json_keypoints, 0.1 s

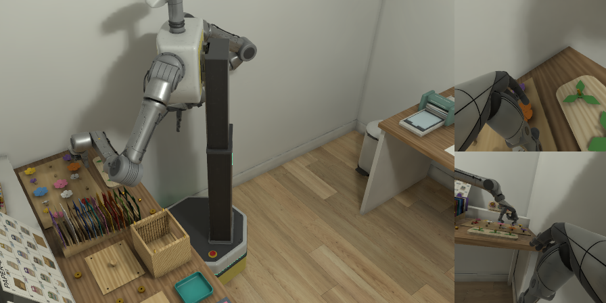R 162 -140 58, 32 54 -78, 87 16 47, 104, tips 9 -10 133, 25 112 135, 6 113 135, -11 113 131. L 516 163 53, 1 -5 -100, -67 74 -4, 29, tips 15 -19 122, 17 -82 123, 6 -47 80, -11 -43 72. Base. Camera -226 1709 1349, 3 -79 -62, -100 -4 0
{"right": {"points": [123.7, -204.6, 151.8, 108.5, -149.8, 29.4, 216.2, -130.6, 87.1], "thumb": [8.8, -10.0, 133.1], "index": [24.9, 112.3, 134.9], "middle": [6.5, 112.7, 135.3], "ring": [-11.4, 113.2, 131.3]}, "left": {"points": [515.3, 169.7, 172.4, 499.8, 181.7, 51.5, 532.7, 145.3, 53.7], "thumb": [14.6, -19.1, 121.9], "index": [16.7, -82.3, 123.5], "middle": [6.3, -46.7, 80.1], "ring": [-10.7, -43.3, 71.6]}, "base": [0.0, 0.0, 0.000]}

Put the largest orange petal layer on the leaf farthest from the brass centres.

{"right": {"points": [123.8, -204.4, 151.9, 108.5, -149.8, 29.3, 216.3, -130.5, 86.9], "thumb": [8.8, -9.9, 133.1], "index": [24.9, 112.2, 134.9], "middle": [6.5, 112.7, 135.4], "ring": [-11.4, 113.1, 131.4]}, "left": {"points": [548.8, 213.8, 174.6, 534.5, 229.3, 53.9, 566.4, 192.0, 55.3], "thumb": [14.8, -19.0, 121.9], "middle": [6.8, -46.0, 79.5], "ring": [-10.8, -43.3, 71.7]}}
